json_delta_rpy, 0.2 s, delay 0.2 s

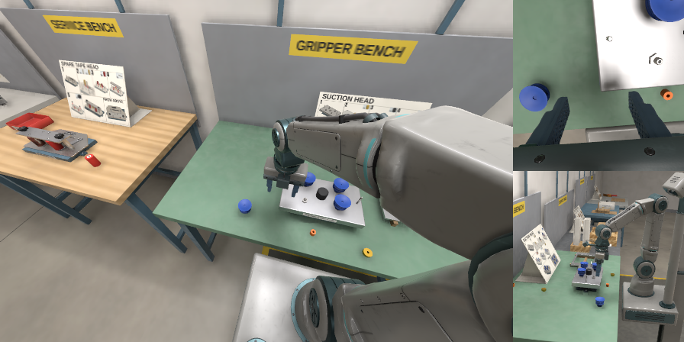R 321 169 142, 5 0 -100, -1 -100 0, 66. Base. Head 14 49. Camera -1 169 589, 64 16 -75, 25 -97 0

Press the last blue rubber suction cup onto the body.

{"arm": {"position": {"x": -6.4, "y": 33.2, "z": -11.5}, "rotation": {"roll": -0.1, "pitch": 0.9, "yaw": 0.1}}}
